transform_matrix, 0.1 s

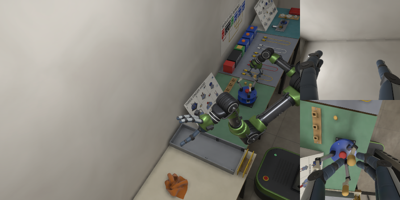R 469 -266 1055, -2 2 -100, -96 -27 1, 28, tips 0 -22 145, 12 23 147, -12 22 146. L 451 813 1666, 55 83 12, -4 17 -98, 126, tips 0 75 145, 12 -74 147, -12 -74 146. Base. Camera 43 1325 2592, 50 -47 -72, -81 -56 -20
right matrix: 0.268 -0.963 -0.016 0.469 -0.963 -0.269 0.024 -0.266 -0.027 0.009 -1.000 1.055; gripper: 0.028; thumb: 0.000 -0.022 0.145; index: 0.012 0.023 0.147; middle: -0.012 0.022 0.146
left matrix: 0.837 -0.041 0.545 0.451 -0.531 0.175 0.829 0.813 -0.129 -0.984 0.125 1.666; gripper: 0.126; thumb: 0.000 0.075 0.145; index: 0.012 -0.074 0.147; middle: -0.012 -0.074 0.146
base: 0.000 0.000 0.000

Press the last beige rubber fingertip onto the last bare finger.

right matrix: 0.268 -0.963 -0.015 0.469 -0.963 -0.269 0.024 -0.266 -0.027 0.009 -1.000 1.055; gripper: 0.029; thumb: 0.000 -0.023 0.145; index: 0.012 0.023 0.146; middle: -0.012 0.023 0.146
left matrix: 0.837 -0.041 0.545 0.451 -0.531 0.175 0.829 0.813 -0.129 -0.984 0.124 1.666; middle: -0.012 -0.075 0.146
